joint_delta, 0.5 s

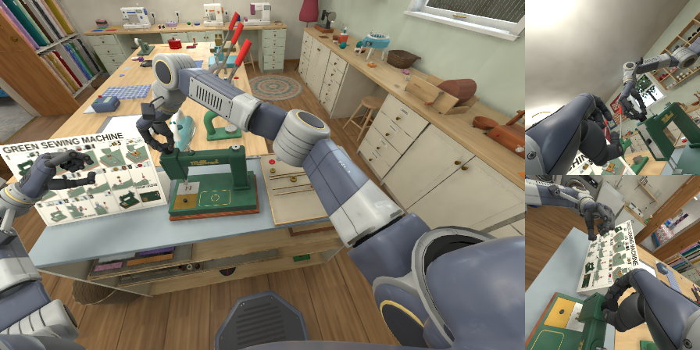R joints -15 93 -69 36 89 -71 -23, 569 198 272, -1 0 -100, 31 95 0, 18, tips 15 27 124, 24 57 125, 6 63 125, -10 40 60, -21 40 54. L joints 63 48 -30 59 126 -93 -76, 515 365 274, 46 -79 -41, -23 34 -91, 12, tips 17 -28 106, 17 -66 108, 6 -43 74, -10 -40 66, -21 -39 59. Torso joints 647. Base. Head -11 50. Camera 109 -12 624, 63 -13 -76, -20 -98 0

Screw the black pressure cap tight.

R521509443602385536814485t501519494i498491497m499490496r500502496l500502497 L499500500498500500499500t500500500i500500500m500499499r500500500l500500499 B500500500
